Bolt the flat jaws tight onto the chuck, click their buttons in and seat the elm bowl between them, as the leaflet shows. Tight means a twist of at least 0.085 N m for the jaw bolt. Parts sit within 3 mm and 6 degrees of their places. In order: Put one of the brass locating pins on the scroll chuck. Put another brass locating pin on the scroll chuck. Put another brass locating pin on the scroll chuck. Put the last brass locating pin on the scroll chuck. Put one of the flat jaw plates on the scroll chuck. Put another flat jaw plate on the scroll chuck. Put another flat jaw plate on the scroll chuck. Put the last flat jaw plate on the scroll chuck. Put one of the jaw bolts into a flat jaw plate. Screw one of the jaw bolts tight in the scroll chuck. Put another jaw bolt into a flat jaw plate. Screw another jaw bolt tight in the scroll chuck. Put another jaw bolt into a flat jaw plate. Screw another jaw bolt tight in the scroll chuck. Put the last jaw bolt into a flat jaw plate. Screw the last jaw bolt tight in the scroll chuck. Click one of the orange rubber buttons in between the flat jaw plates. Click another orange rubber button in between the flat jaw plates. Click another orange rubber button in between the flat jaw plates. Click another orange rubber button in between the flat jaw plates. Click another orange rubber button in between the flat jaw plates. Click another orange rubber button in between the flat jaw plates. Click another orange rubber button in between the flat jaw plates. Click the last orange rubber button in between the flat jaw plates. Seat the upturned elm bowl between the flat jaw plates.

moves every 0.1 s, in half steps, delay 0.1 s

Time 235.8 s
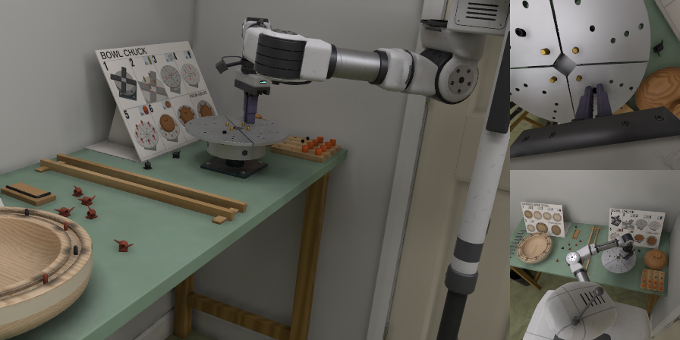C519 R503593611500600497474502596009e514536522

R501502497499628498500
R501502497500626500500e499508503
R501502497500626500500
R499502498500626500500e500502500
R499502498500620500500
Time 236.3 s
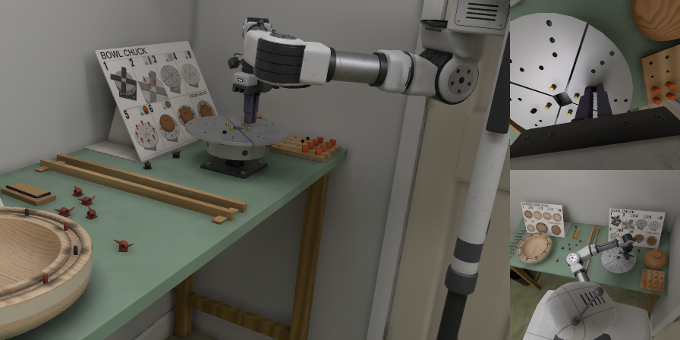C519 R504593610500600497575502566009e514539522

R499502498500578500500
R499502498500532500500
hold
hold
R500494500
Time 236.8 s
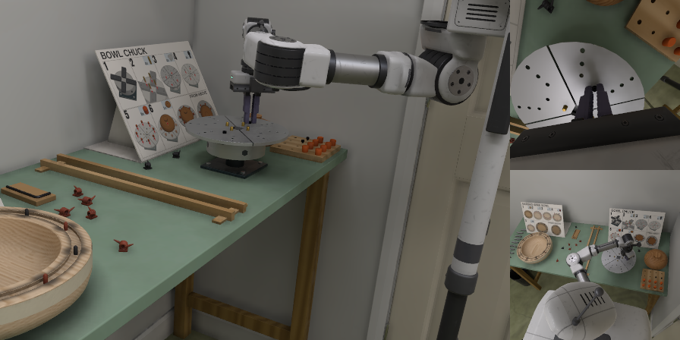C519 R504593610500600497597501525008e514539522

R500488500
R500486500
hold
hold
hold
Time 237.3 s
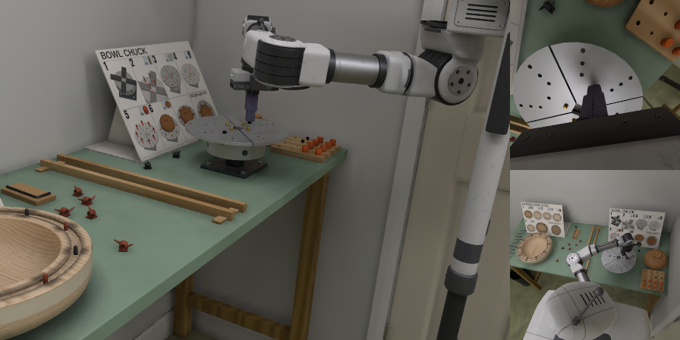C519 R504590610500600497597501526000e514539522

hold
hold
R501502502
hold
hold
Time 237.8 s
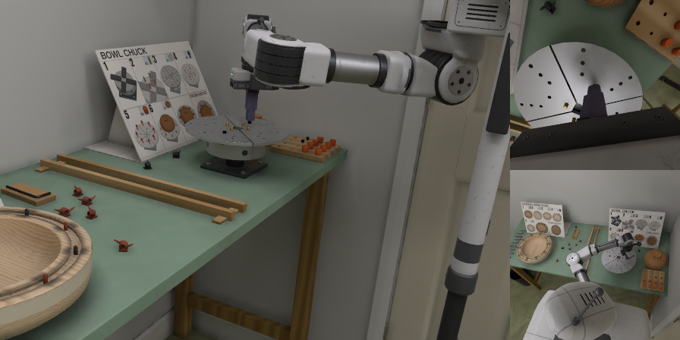C519 R504591610500600497597501526000e514539522

hold
hold
R505486504500500500522
R511474512500496500500
R529476528502484499500e496480522
R544488544501468497500
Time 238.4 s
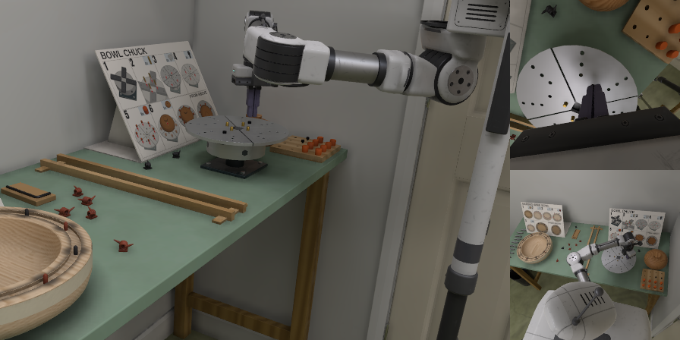C519 R506587613500600498595500530016e513537525

R550496550499452498500
R551500552500442500500
R549500549502438499500e495490546
R549500549502436499500e497486549
R549498549500436500500e498486551
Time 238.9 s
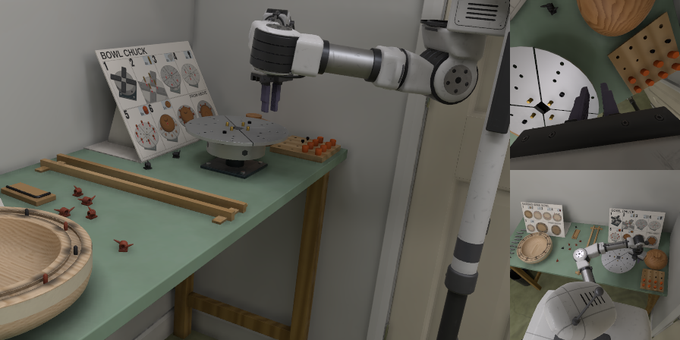C519 R518587626501600498570501572022e511534537

R550500550499436498500e499490553
R549500549499436498500e501488552
R549502549500436500500e502490555
R549504549500436500500e504492554
R549508549500436500500e506494558
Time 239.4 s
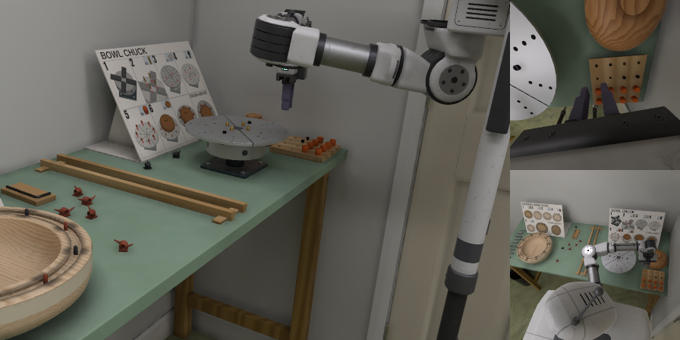C519 R531587639500600498520502598022e512531551

R548516547499436498500e507498555
R544524544499438498500e508502553
R540534540497436499500e509506550
R535544536498438501500e508512545
R529556528500446500500e507522539
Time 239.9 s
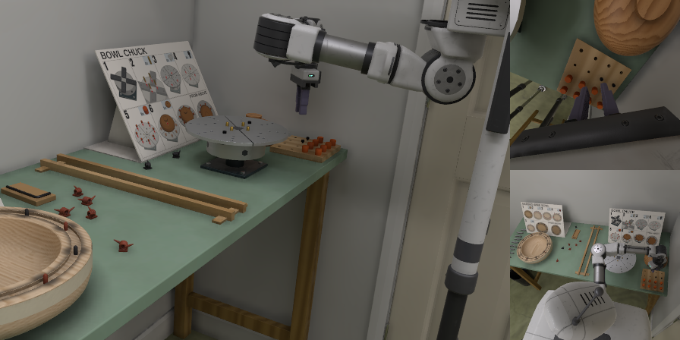C519 R541594650500600497465502594022e514532565

R519564519500456500500e504528525
R510560510500474500500
R506550503500490500500
R502528499500498500500
R500512500
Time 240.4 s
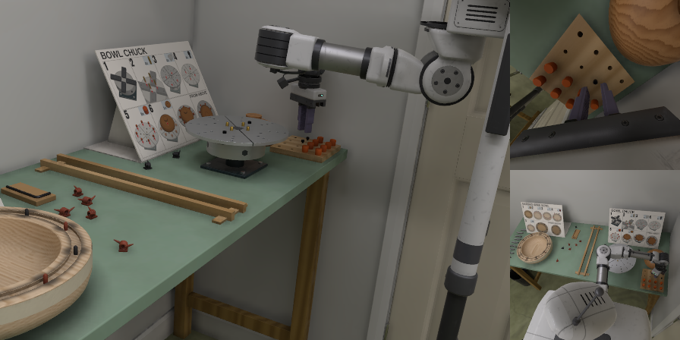C519 R544607652500600497446502584022e514538569

hold
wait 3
R500498500
R500496500
hold
hold
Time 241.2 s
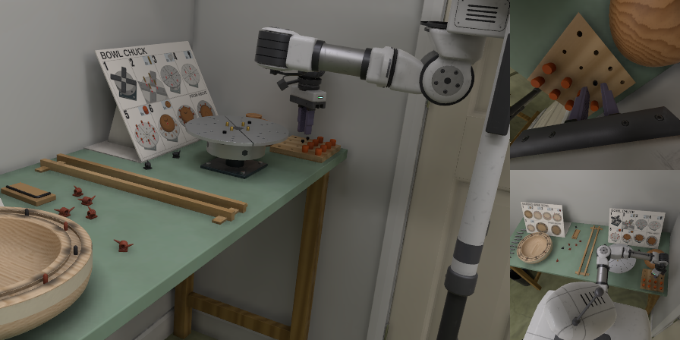C519 R544607652500600497446502584022e514538569

hold
R500510500
R499518498
R499524498
R498522501
R498522501
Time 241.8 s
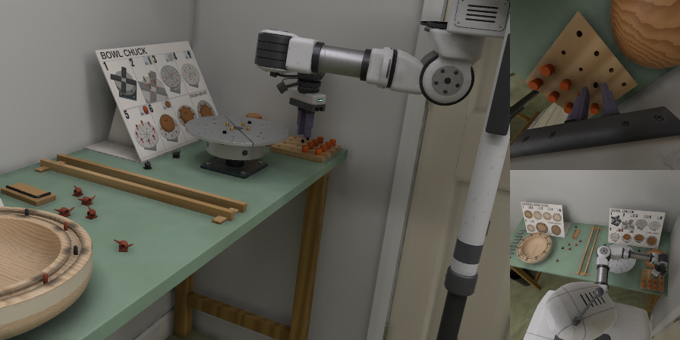C519 R544611652500600497446502584022e514541569

R500520500
R500514500
Re500494500
hold
hold
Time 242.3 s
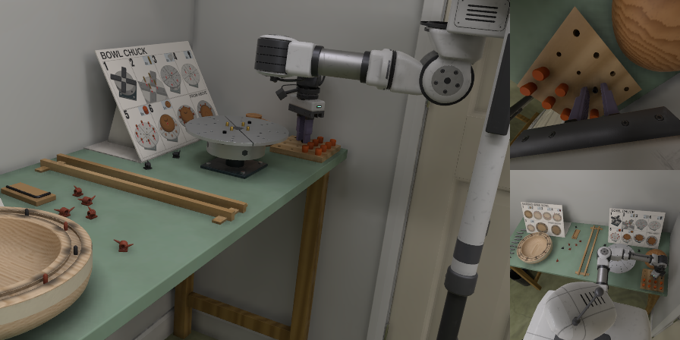C519 R544614652500600497446502584022e514541570

R500500500500500500478
hold
hold
hold
hold
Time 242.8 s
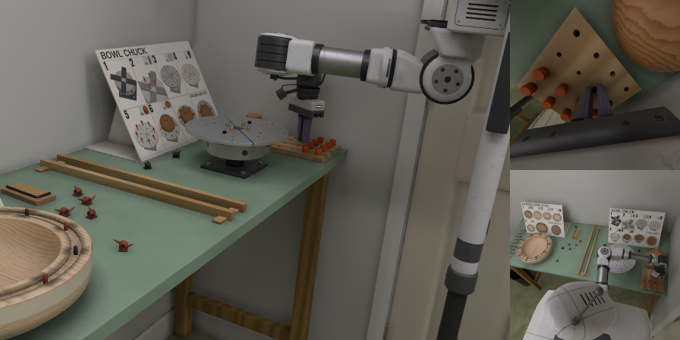C519 R544614652500600497446502584009e514541570

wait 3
R500482500
R500462500500498500500
R498436496500486500500
R497420490499466498500e498456483
R492414486501436497500e498452479
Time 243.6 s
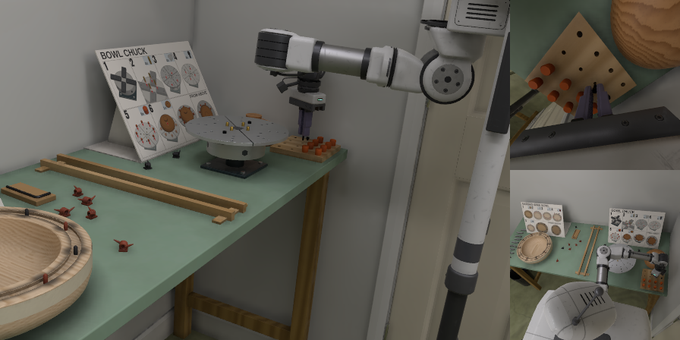C519 R544605652500600498441502580009e514536568

R489420479501408497500e497452470
R481432469500390496500e496454454
R476440456498382496500e497452443
R469452446498378496500e497456431
R465464439499376498500e500460428
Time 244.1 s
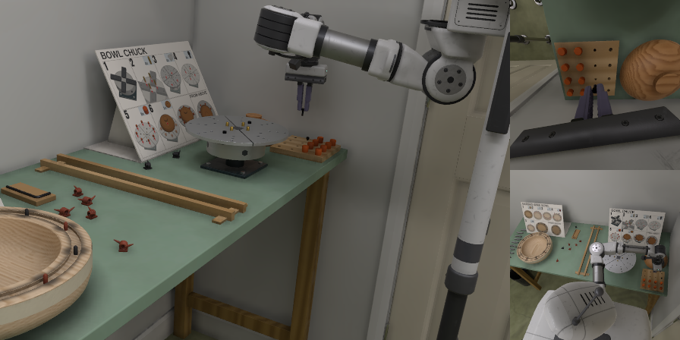C519 R539587644502600500400502506009e513524555

R462480434499376498500e502464419
R462490430499376498500e507464419
R462498430499376498500e511464419
R460500430499378498500e515466422
R459500429498378496500e509496425
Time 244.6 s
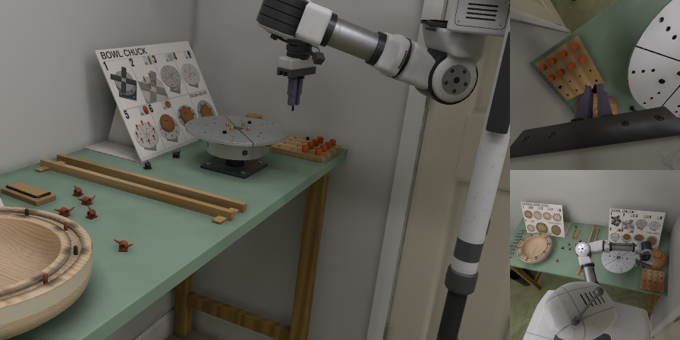C519 R530583626500600501450501414009e516514535

R461500428498376496500e510502426
R461502428497376499500e515496431
R461500428497378499500e516504432
R461500428496378497500
R461500428498378496500
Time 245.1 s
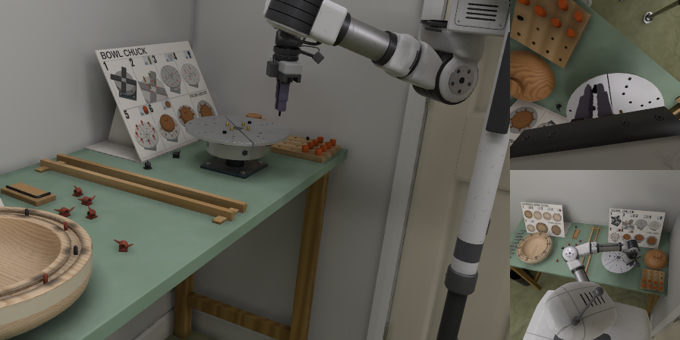C519 R521583608499600499553500415009e519515517

R461500428499390498500e532474442
R463502431499408498500e533476444
R467514438497438499500
R473522449497466499500
R485518472500486500500
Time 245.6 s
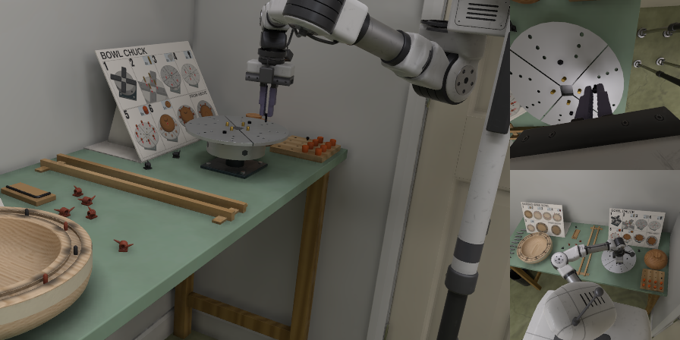C519 R512585591500600497598499478009e526512504

hold
hold
R500500500
hold
R499508498
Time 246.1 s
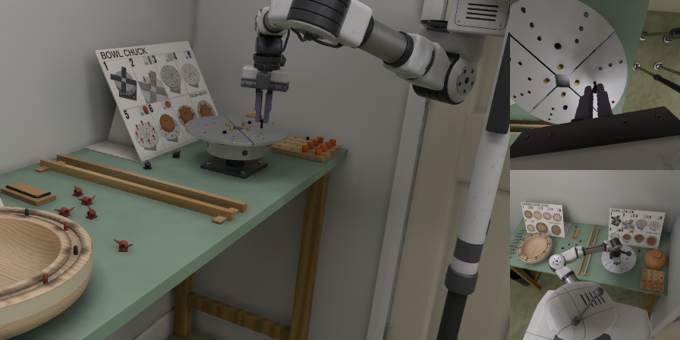C519 R511586588500600497598499482009e527513502

R500516500
R500516500
R500512500
R500510500
R500508500
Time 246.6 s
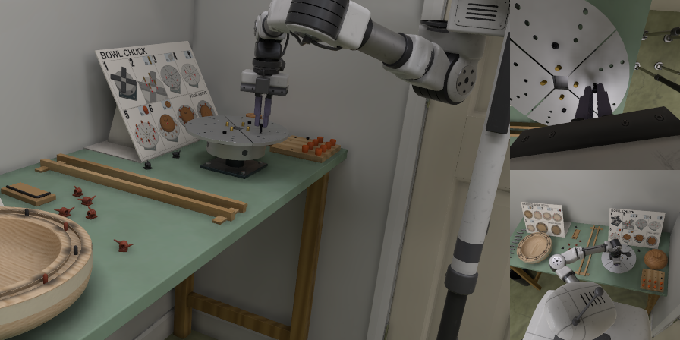C519 R511589588500600497598499481009e526514502

R500506500
R500502500
hold
hold
R500502500
R500506500
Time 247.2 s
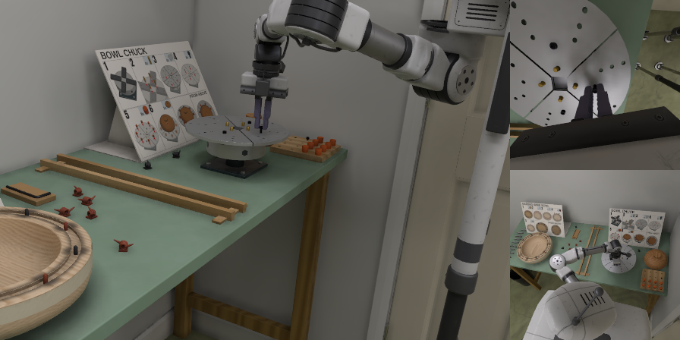C519 R511590588500600497598499481009e526515502

R500510500
R500510500
hold
R500502500
hold
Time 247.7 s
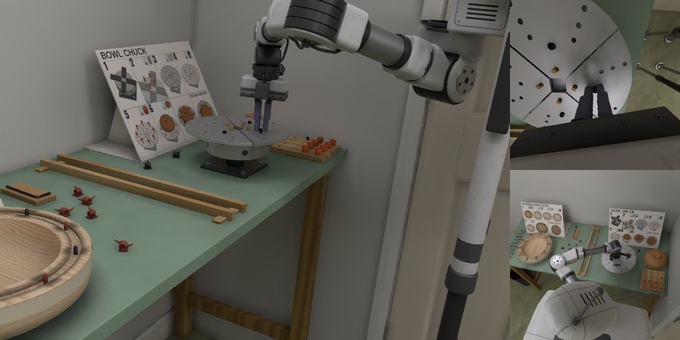C519 R511592588500600497598499481009e526516502

hold
R500502500500550500500e498510496
R500502500500600500500
R500502500500624500500e494526494
R499502498500626500500
R501502497500626500500e496524497
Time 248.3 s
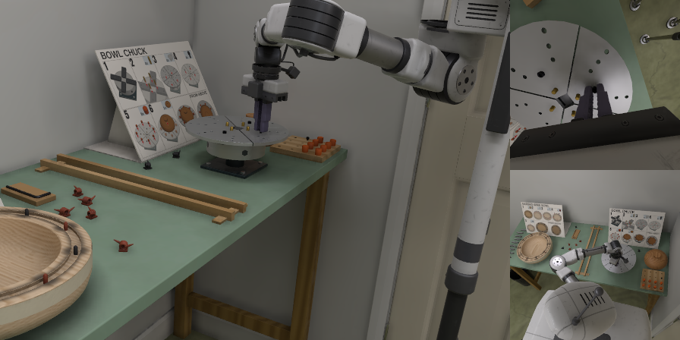C519 R511592588500600498557498418009e525520501

R501502497498626501500
R502502499498626501500e495526498
R502502499497628499500e495524498
R501502497497628499500
R501502497499626498500e497520499
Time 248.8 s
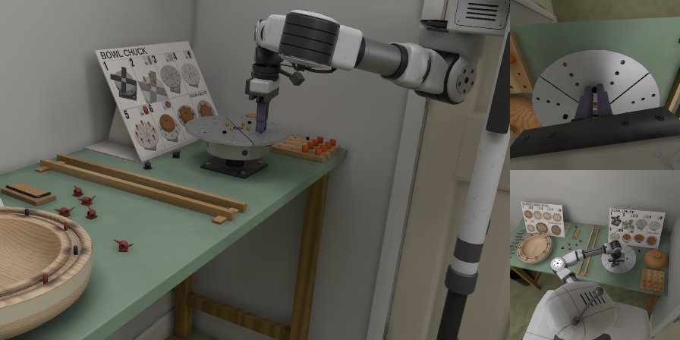C519 R511592588500600497451498413009e524527501

R501502497500626500500
R501502497498626501500e497518499
R501504497498626501500
R501504497497626499500e496516502
R501504497499628498500
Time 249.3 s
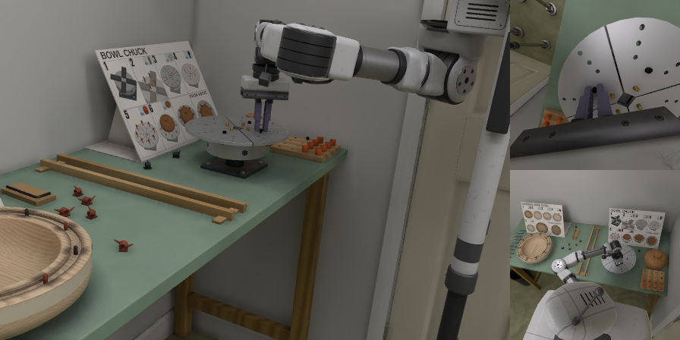C519 R511592588500600498400500505009e523532500

R501504497500628500500e500512500
R501504497500626500500
R501504497498626501500
R501504497498626501500e498512501
R501504497498626501500
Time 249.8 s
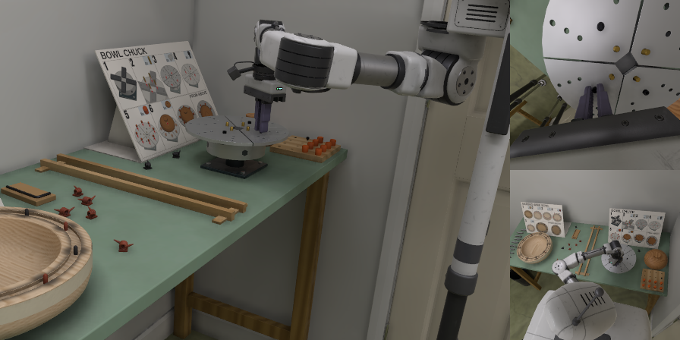C519 R511592588500600498461502592009e523536500

R501504497499626498500
R501504497499626498500e499516498
R501504497500626500500
R501504497498628501500e499506503
R499504498498628501500
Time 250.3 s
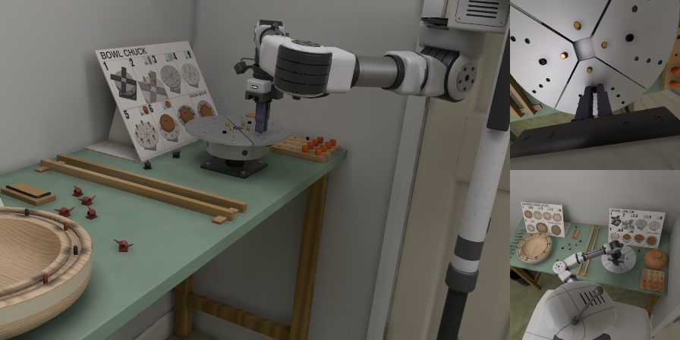C519 R511592588500600498566502575009e522539500

R501502497497618499500e499510498
R501500497499576498500
R501496497499532498500
hold
hold
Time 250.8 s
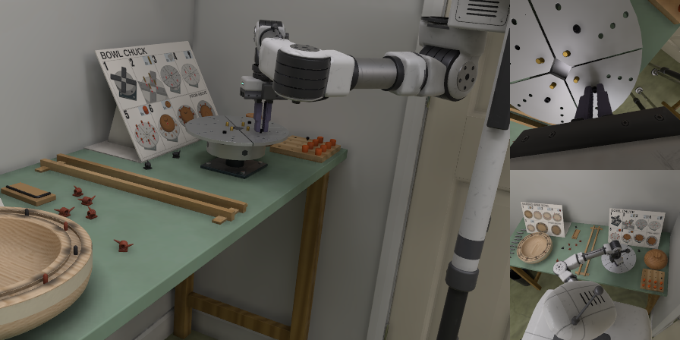C519 R511592588501600497596500527009e522540500

hold
R501494497500498500514
R501494497500498500506
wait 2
R500500500500472500500
R498502501500426500500
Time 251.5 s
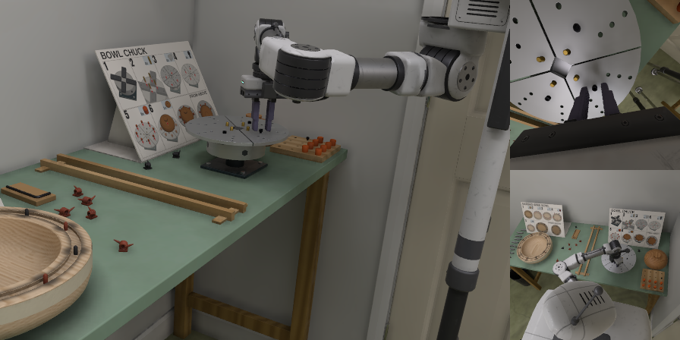C519 R511591588500600498596500529015e522540500

R500502500500390500500e500494500
R500502500500376500500
R500500500500372500500
R500502500500372500500
R500500500500374500500e501478502
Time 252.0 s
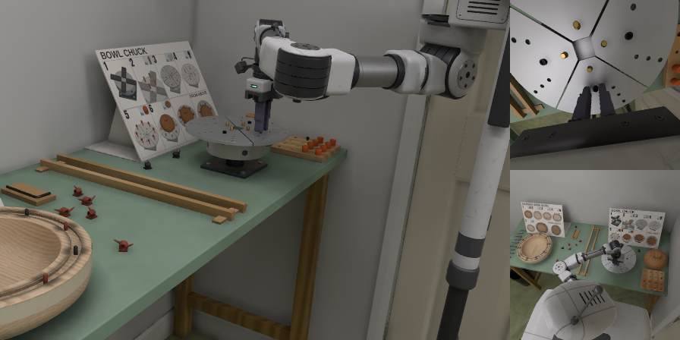C519 R511592588500600498528502596015e522540500

R500502500500374500500
R500500500500374500500e501478502
R500500500500374500500
R500500500500374500500e501488497
R500500500500372500500
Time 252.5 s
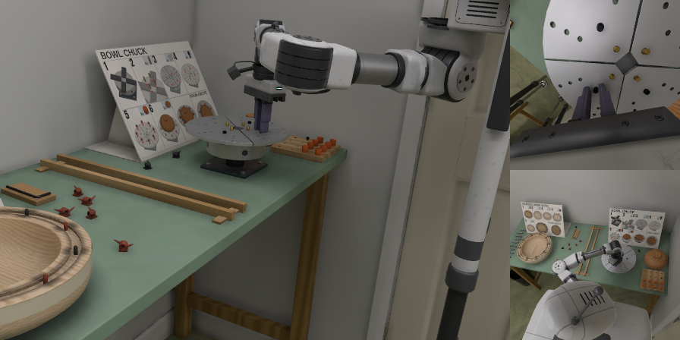C519 R511592588500600497427502568015e523536500

R500500500500372500500e501484502
R500504500500374500500
R500502500500374500500e501484502
R500500500500374500500
R500500500500374500500e500488500
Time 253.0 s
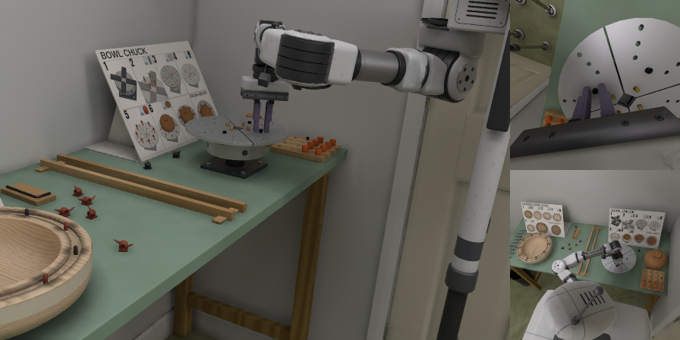C519 R511592588500600497407499463015e523532500

R500502500502374499500e502490499
R500500500500374500500
R500502500500372500500e502486499
R500500500500372500500
R500500500500374500500e503480501
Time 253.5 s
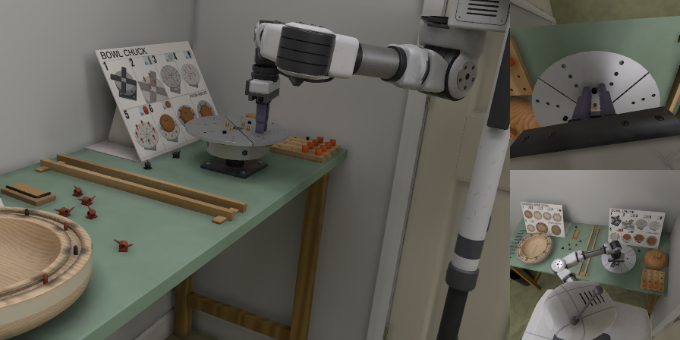C519 R511593588500600497493497400015e523529500

R501500502500374500500
R500500500500374500500e503480501
R500502500501374502500
R500502500501374502500e504476500
R500502500500400500500
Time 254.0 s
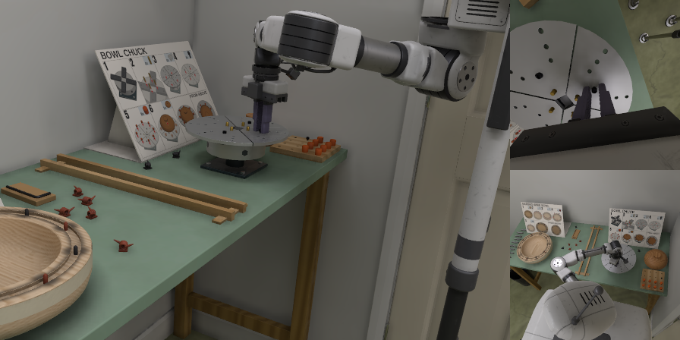C519 R511593588500600497586498449015e524524501

R500498500502448499500
R500500500502484499500
R500500500
hold
R500500500500502500485
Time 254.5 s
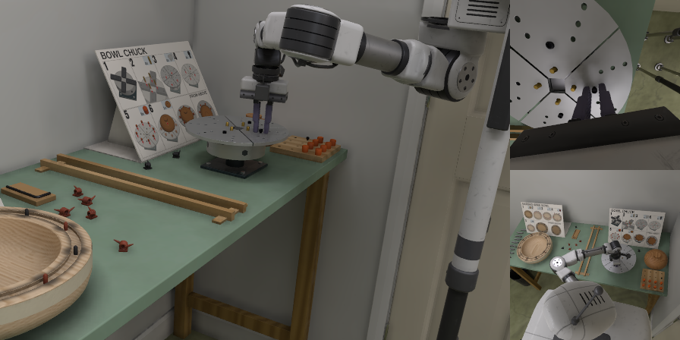C519 R511593588501600497598499482015e524523501

hold
hold
hold
hold
hold
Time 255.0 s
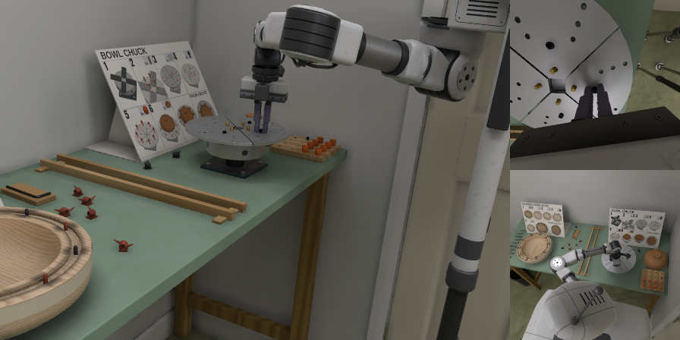C519 R511593588501600498598499481009e524523501

R500500500500526500500
R500500500500574500500
R500500500500610500500e497514499
R500500500500624500500
R502500499498626501500
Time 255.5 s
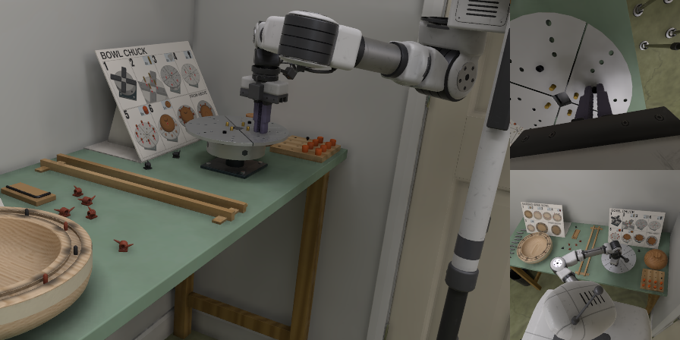C519 R510593588500600498566498425009e523526500

R502500499498626501500e497518499
R502500499500626500500
R504500498499628498500e499512498
R504500498499628498500
R503500496497626499500e498510501
